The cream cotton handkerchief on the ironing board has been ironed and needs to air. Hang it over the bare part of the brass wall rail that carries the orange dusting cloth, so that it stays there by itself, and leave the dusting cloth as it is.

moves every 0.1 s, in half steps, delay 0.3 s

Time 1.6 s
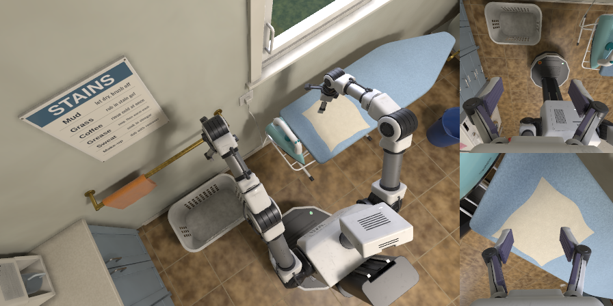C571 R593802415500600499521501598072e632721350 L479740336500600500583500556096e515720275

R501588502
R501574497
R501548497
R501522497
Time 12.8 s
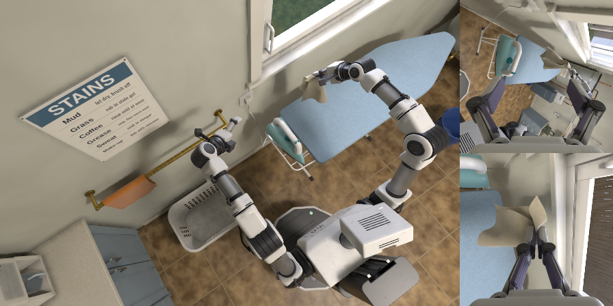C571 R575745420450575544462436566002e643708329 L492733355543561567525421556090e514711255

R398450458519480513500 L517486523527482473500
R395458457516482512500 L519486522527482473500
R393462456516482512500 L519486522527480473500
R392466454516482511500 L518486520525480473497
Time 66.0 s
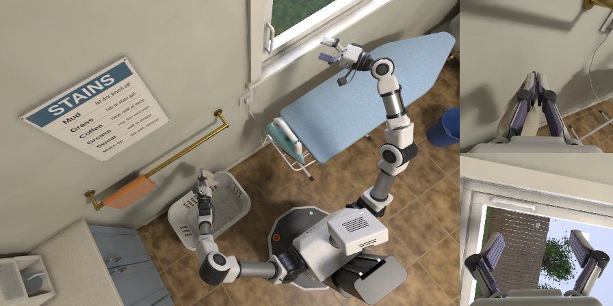C571 R569703420413507548484402485096e642745334 L443831337488514598597480515002e470771229

R504454498e497456503 L501452497e500454504
R504452498e495456504 L502452499e501454506
R502452499e495456504 L502450499e501452506
R502454499e495456504 L502452499e501454506
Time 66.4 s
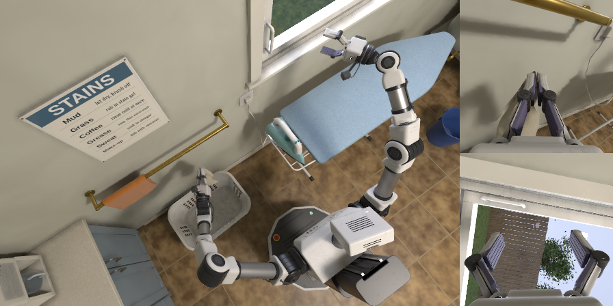C571 R569694420413507548484402485096e642736334 L443822337488514598597480515002e470762229

R504452498e497454503 L502452499e501454506
R504450498e497454503 L502450499e501454506
R504450498e497454503 L504450498e501452506
R504454498e499452503 L504450498e499452507
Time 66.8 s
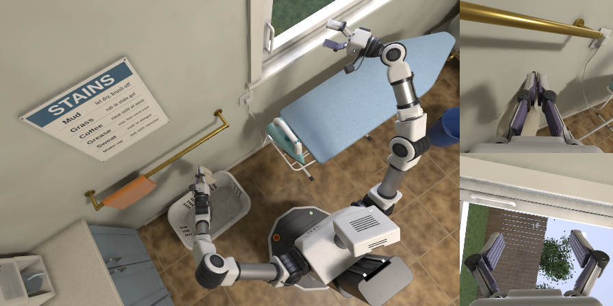C571 R569685420413507548484402485096e642727334 L443813337488514598597480515002e470753229

R503460497e503452497 L502458499e498456510
R503466497e503456497 L502464499e496462511
R503472497e500468500 L502472499e498470510
R504480498e497480503 L501480497e499480507
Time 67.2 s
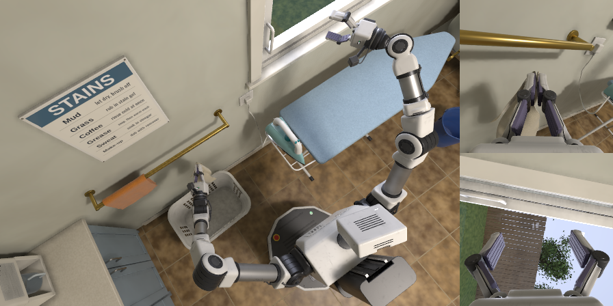C571 R569676420413507548484402485096e642717333 L443804337488514598597480515002e470743229

R504488498 L502488499
hold
L504496498
hold
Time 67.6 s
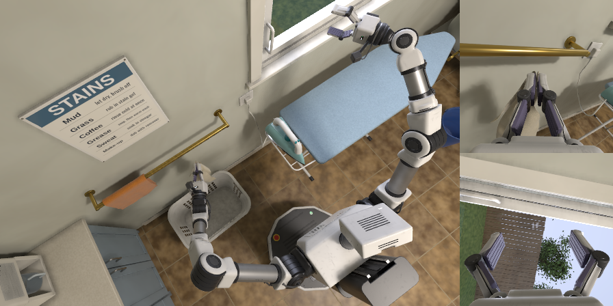C571 R569672420413507548484402485096e643710332 L443799337488514598597480515002e469737229

hold
hold
hold
hold
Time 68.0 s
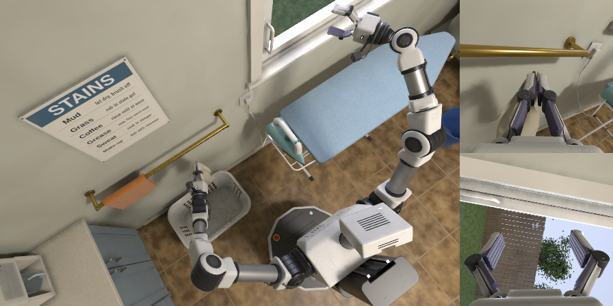C571 R569671420413507548484402485096e643709332 L443799337488514598597480515002e469737229

hold
hold
hold
hold
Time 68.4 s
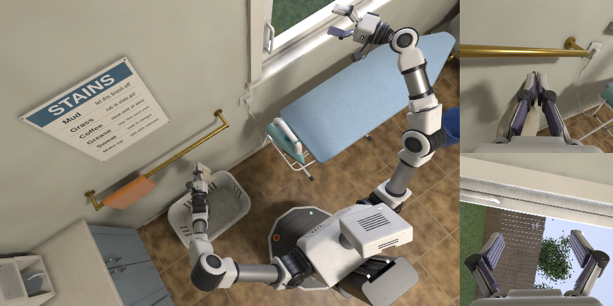C571 R569671420413507548484402485096e643709332 L443799337488514598597480515002e469737229

hold
R496512495497500499500 L500474500
R487528490497498497500 L499448503
R476546486493496494500 L500416504
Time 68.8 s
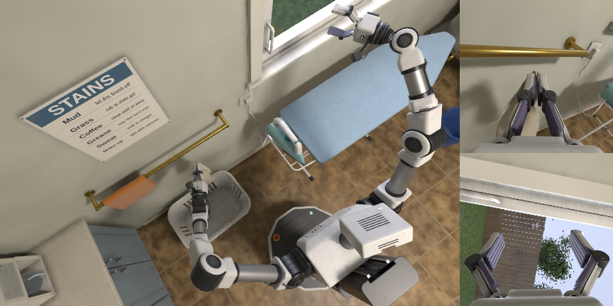C571 R569671420413507548484402485096e643709332 L443799337488514598597480515002e469737229

R470558483490496493500 L501398506
R463568481487496490500 L499384507
R461574480487494490500 L497380508
R458578479486494489500 L497378508
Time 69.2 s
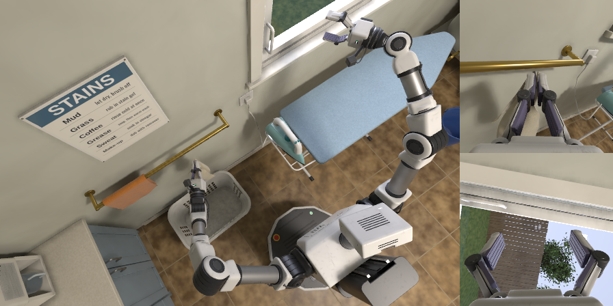C571 R565677419412511547482402488096e644708330 L442788337488514598597480515002e472733227

R458580479486494489500 L497378508
R458578479488494488500 L498380510
R458578479489494490500 L498378510
R459578481487494490500 L497380512
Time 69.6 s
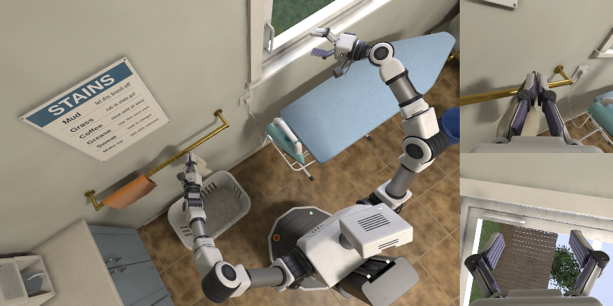C571 R557692415412520543476403496096e642707327 L441766339488514598597480515002e481724224

R459578481487494490500 L495380513
R458578479486494489500 L494382516
R458578479486494489500 L493382518
R461572480487494490500 L494384520502500499500
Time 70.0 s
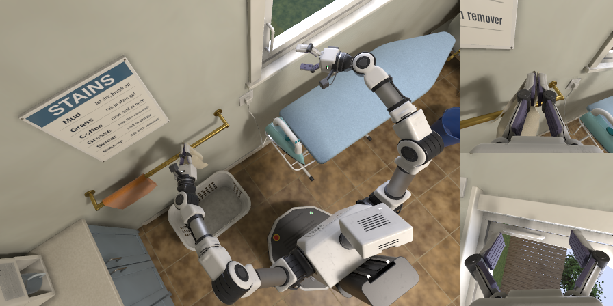C571 R549705412412528538471404502096e638707325 L440746341488514598597480515002e490717225

R466566482488494492500 L494388520
R471556484490496493500 L495406518
R480540489493498494500 L497428512
R490522491 L498458505
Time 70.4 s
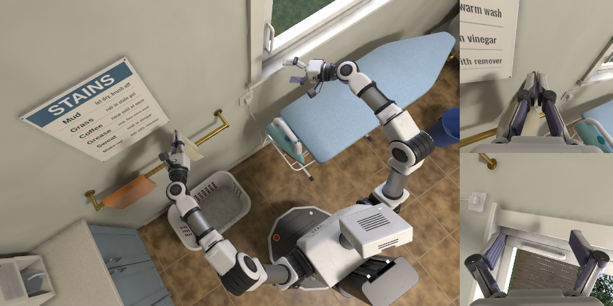C571 R541720408413537532464407509096e631707325 L439723345488515598597480515002e496714231

L500482500
hold
hold
hold
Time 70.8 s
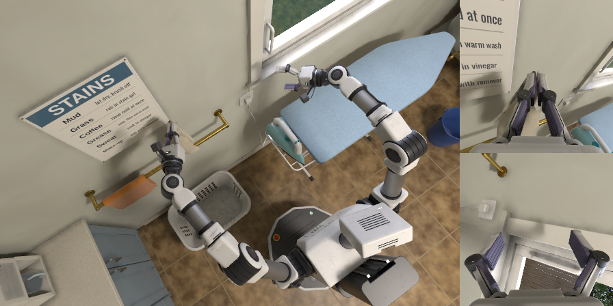C571 R536730406414542529461409513096e627708325 L437709348488514598597479515002e498714237

hold
hold
R504498500 L505498498
hold
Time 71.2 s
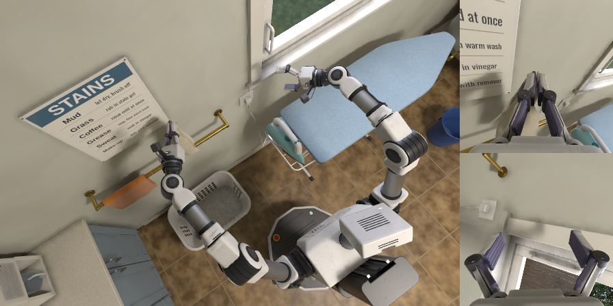C571 R536729406414542529460409513096e627708325 L437709348488514598597479515002e498714238

hold
R504498498
hold
hold
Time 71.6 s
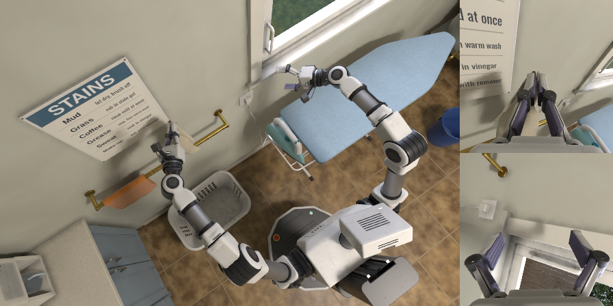C571 R536729406414542529460409513096e627708325 L437709348488514598597479515002e498714237

hold
hold
hold
R504500498
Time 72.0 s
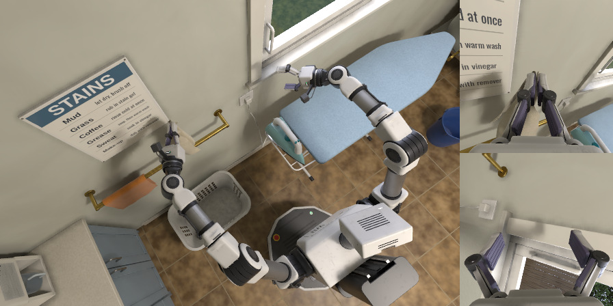C571 R536729406414542529460409513096e627708325 L437709348488514598597479515002e498714237

Re497492508 Le495492504
Re497480508 Le494480501
Re495470509 L504498498e493470499
Re495466509 Le492466497
Re495464509 Le492466497
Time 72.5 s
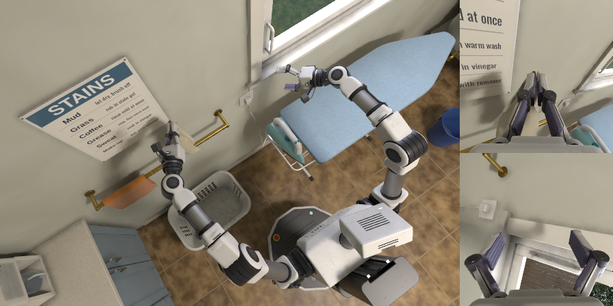C571 R536730406414542528460409513096e627708325 L437709348488514598597479515002e498713237

Re493466510 Le491466500
Re493470510 Le492470501
R502498499e493478510 L504498498e493478503
Re495486509 Le495486504
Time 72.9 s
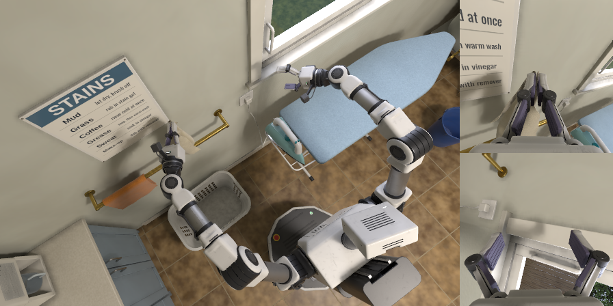C571 R536729406414541529461409513096e627701325 L437709348488513598597479515002e497707235

hold
hold
hold
R506500493492500501500 L508496503
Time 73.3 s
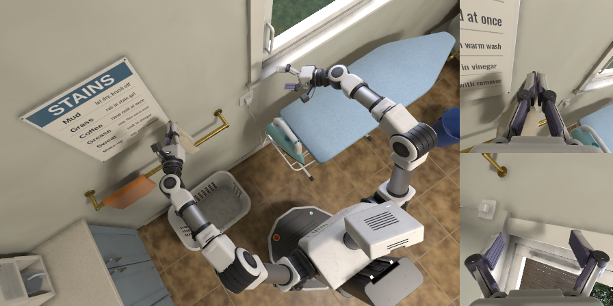C571 R536729406414542529461409513096e627696326 L437709348488514598597479515002e496701234

R506504489483500506496 L514496507500502500500
R509510485474502510500 L521494513500504500500
R510514483468502512496 L525494517500504500500
R511514480462502513500 L529494520500504500500
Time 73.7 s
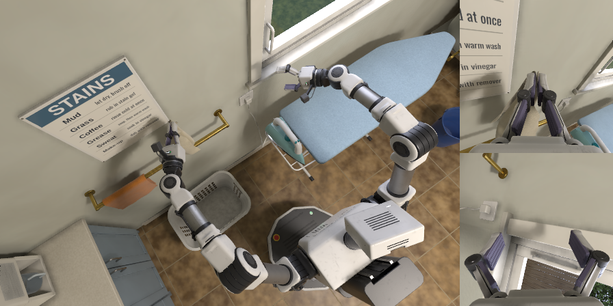C571 R536730406414542528461409515096e627696326 L438709348488514598597479515002e496701234

R511514480460502513497 L532494523500506500500
R511514480460502513500 L535492524500508500500
R508516479462504513497 L538492527501508502500
R505516478461504511500 L541492528501508502500
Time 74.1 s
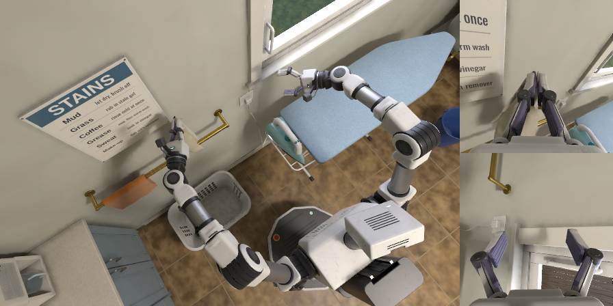C571 R537732403411540519468412537086e629696327 L442708352491514599597479512002e498700237

R503516477460502513496 L542494530500508500500
R501516478460502513500 L542492530500508500500
R498518477460502513496 L542494530500508500500
R493516475462502513500 L540492530500506500500
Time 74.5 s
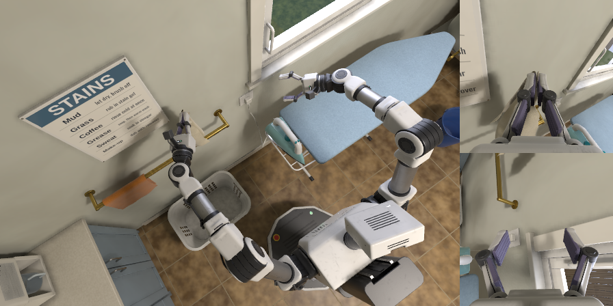C571 R538736399408537512477423559079e631696328 L449707357496514599598480507002e501700241

R488516473460502513496 L541492528500506500500
R483518472460504513500 L541492528501508502500
R480520470460502513496 L541494528503508501500
R473520468462502513500 L539494529502508499500
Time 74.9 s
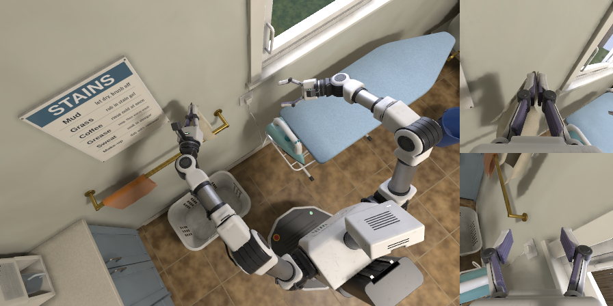C571 R537739394405531504484439578071e631696330 L456706364500515599598479503002e505699247

R468520468462502513495 L539494529500508500500
R466520467460504513500 L536494526500508500500
R463522466460502513495 L534492522500506500500
R463522466462502513500 L530494517500506500500
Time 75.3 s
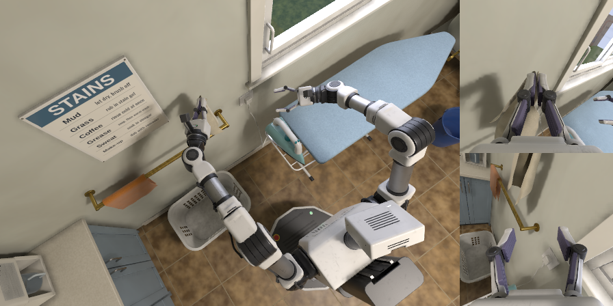C571 R533743390403524500490458590065e627697330 L463705369504514599598479499002e509699252

R464520468464502514500 L527496516
R471516474470502511500 L522496514503504501500
R478512479475502509500 L516496511502504499500
R490506487 L511496504
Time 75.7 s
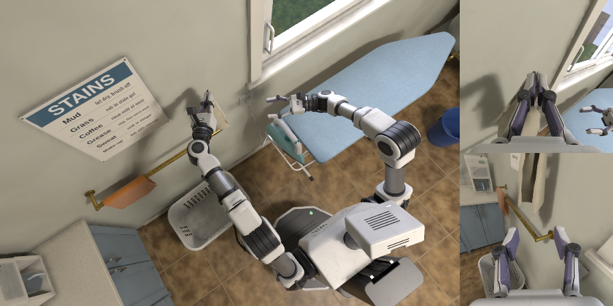C571 R525748383401514497495486599055e618699328 L470704374509515599598479494002e512699256

R498502495495500502497
hold
R504498498
hold
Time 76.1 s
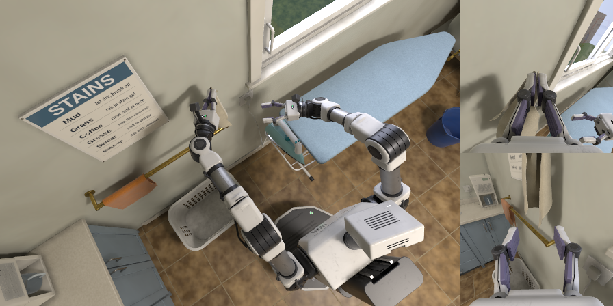C571 R521750380400509497497500600055e611701326 L472704377511514598597479492002e513700258

hold
hold
hold
hold
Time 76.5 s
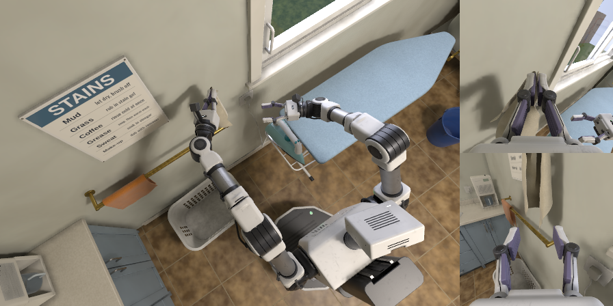C571 R521750380400508496496500600052e611701326 L472704376511514598597479492002e513700258

R501498497
hold
hold
R503498497
hold
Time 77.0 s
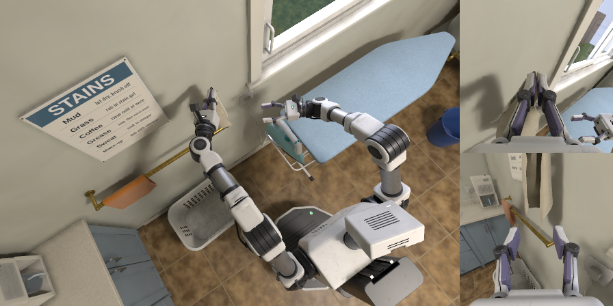C571 R521750380400508496496500600052e611701326 L472704376511514598597479492002e513700258

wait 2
L504500498
R502500499e493498510 Le496496506
Re492494512
Re490490513 Le496484506
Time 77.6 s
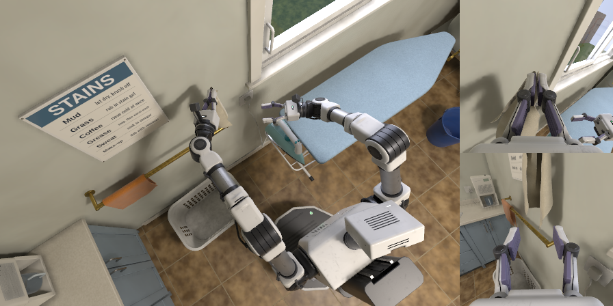C571 R521750379400508496496500600052e611701326 L472704376511514598597479492002e513700258

Re490490513 Le496482506
Re489486516 Le496480506
Re488484516 Le494476507
Re487482519 Le494472507
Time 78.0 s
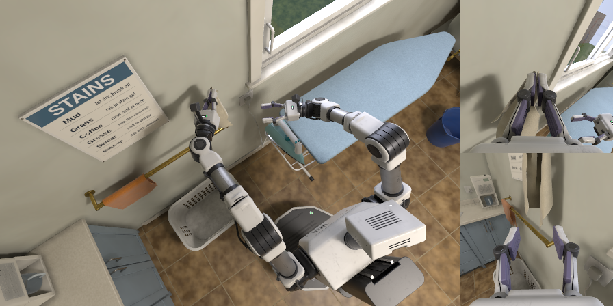C571 R521750380400508496496500600052e610700327 L472704376511514598597479492002e513698258

Re483480521 Le494468507
Re484478523 Le492466508
Re482478523 Le493464510
Re481478526 Le491464510
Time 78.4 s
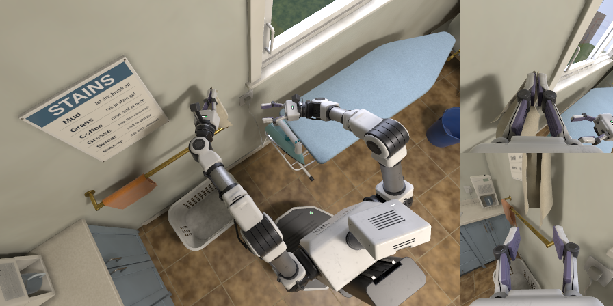C571 R521750380400508496496500600052e608696329 L472704376511514598597479492002e512692258

Re481478526 Le490462511
Re481478526 Le490462513
Re481480526 Le489462514
Re482480528 Le489464514
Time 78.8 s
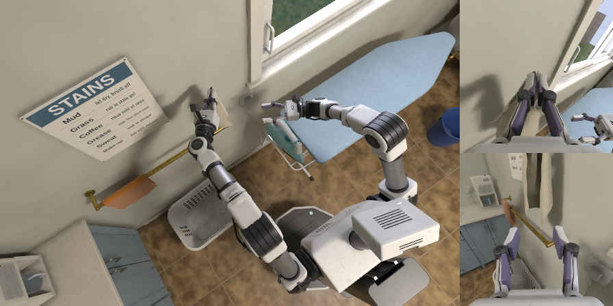C571 R521750380400508496496500600052e605691332 L472704376511514598597479492002e512685259

Re482482528 Le489464514
Re482482528 Le488464516
Re482484528 Le488466516
Re482484528 Le488468516
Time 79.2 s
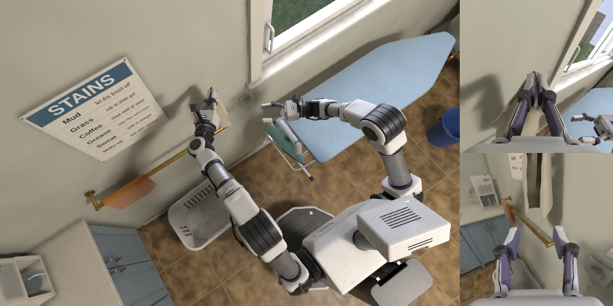C571 R521750380400508496496500600052e602686337 L472704376511514598597479492002e511676260

Re483486525 Le486468517
Re484486527 Le487468519
Re484486527 Le487468519
Re484488527 Le487470519
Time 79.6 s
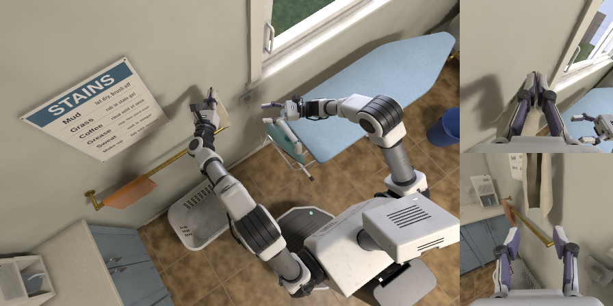C571 R521750380400508496496500600052e599682341 L472704376511514598597479492002e509669261

Re485490524 Le485472520
Re485490524 Le487472519
Re485490524 Le486472522
Re488492523 Le487476519
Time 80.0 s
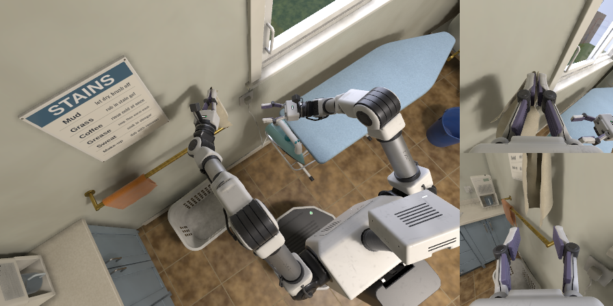C571 R521750380400508496496500600052e596678345 L472704376511514598597479492002e507662264

Re490496517 Le488482518
Re493498514 L502496499e491488515
Re494498511 Le492492512
R503496497
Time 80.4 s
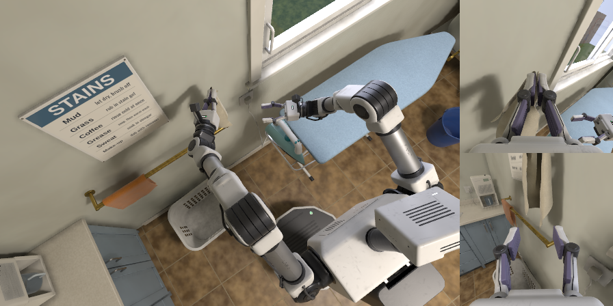C571 R521750380400508496496500600052e594676349 L472704376511514598597479492002e505655266

Re497500508 Le496498511
hold
R502496499
hold
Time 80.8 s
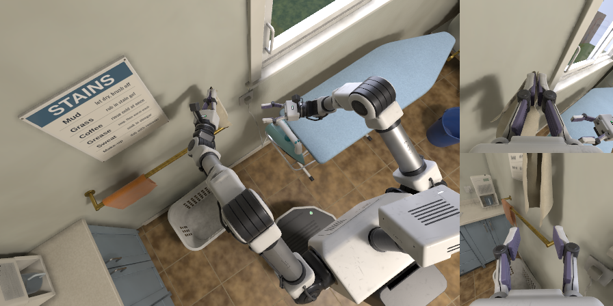C571 R521750380400508496496500600052e593675351 L472704377511514598597479492002e504653268

hold
hold
hold
R486502498500500500497 L518498507
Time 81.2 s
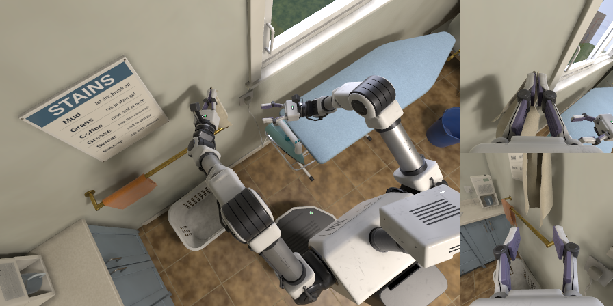C571 R521750380400508496496500600052e592674352 L472704377511514598597479492002e503652268

R471506498501498502494 L535498519
R458512499501496502500 L548498529
R459512501499496503496 L551498532
R459512501 L551498530501500502500
R464508498500498500500 L546498523
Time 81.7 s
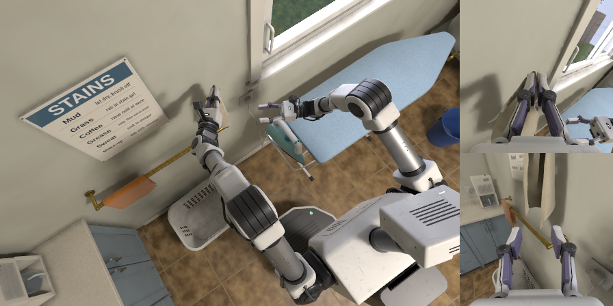C571 R517751379400508495495500600046e590676351 L476704379511514598597479492002e506652270

R477504497 L530496513
L514496502
hold
hold
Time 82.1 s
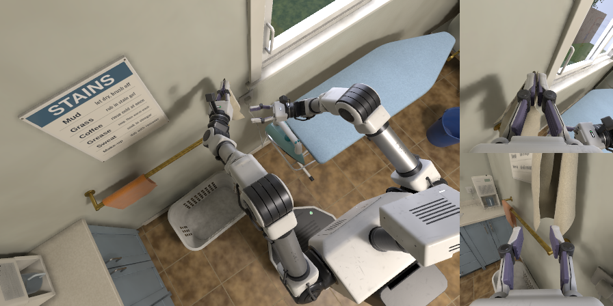C571 R509753380400507493493500600042e585681349 L484704385511514598598480492002e515652276

hold
hold
hold
hold
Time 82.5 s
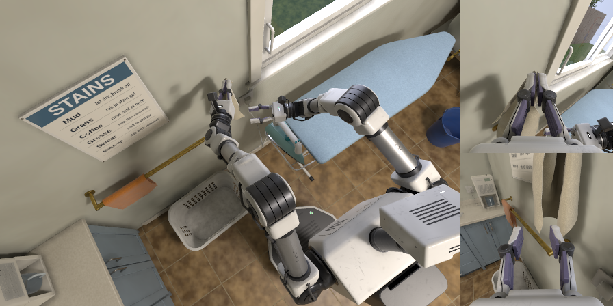C571 R508754380401508493493500600042e584681349 L485704385511514598598480492002e517652277

hold
hold
hold
hold
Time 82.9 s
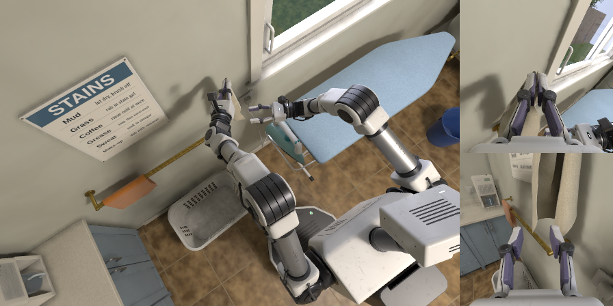C571 R508754380401508493493500600042e584681349 L485704385511514598598480492002e517652277

hold
hold
hold
hold
